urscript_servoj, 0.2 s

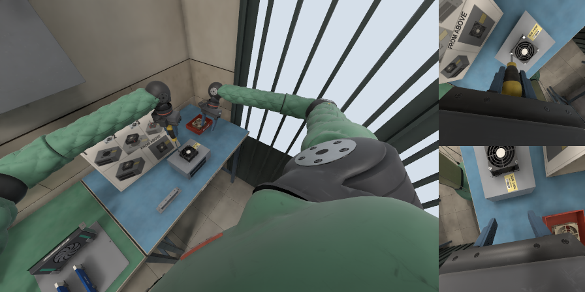R joints 38 64 -46 105 93 -83 -76, 680 -401 164, -11 41 -91, 96 28 1, 66. L joints 73 12 -81 101 75 -98 38, 656 -184 261, -1 -1 -100, -76 -65 1, 29. Torso joints 872. Base. Head -38 50. Camera 126 -55 765, 50 -39 -77, -62 -79 0
servoj([0.6636, 1.1210, -0.8075, 1.8288, 1.6225, -1.4408, -1.3254]) # right
rq_move(102) # right
servoj([1.2771, 0.2038, -1.4098, 1.7703, 1.3057, -1.7102, 0.6569]) # left
rq_move(187) # left
set_torso([0.872])
set_base([0.000, 0.000, 0.0000])
set_head([-0.6641, 0.8716])

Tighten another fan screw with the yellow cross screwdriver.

servoj([1.2445, 0.1994, -1.3759, 1.7726, 1.2755, -1.7400, 1.1105]) # left
rq_move(255) # left
set_base([0.000, 0.000, -0.0002])
